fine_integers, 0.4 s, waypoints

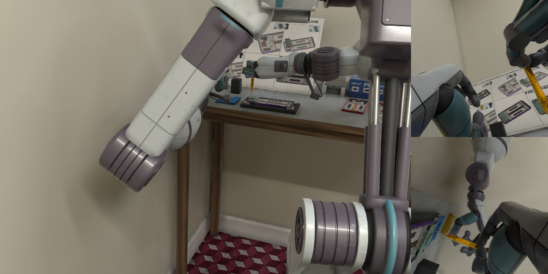R 594 262 947, 83 53 -18, -52 85 6, 0, tips 25 46 133, 27 68 135, 9 56 79. L 671 354 902, 88 -31 -36, -41 -10 -91, 3, tips 24 -41 133, 27 -75 135, 9 -54 93. Base. Camera -817 214 1254, 92 13 -37, 15 -99 3
59384,26165,94716,-4434,17192,4537,0,2477,4618,13333,2739,6804,13531,857,5571,7893,67147,35405,90211,-14884,16519,-13360,270,2403,-4139,13286,2677,-7464,13491,864,-5433,9263,0,0,0

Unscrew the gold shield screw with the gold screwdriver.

59345,25996,94738,-1955,17489,2518,0,2581,5147,13104,2843,6241,13173,859,5492,7958,67127,35422,90252,-14883,16529,-13359,270,2401,-4154,13245,2669,-7513,13504,871,-5435,9200,7,43,-1
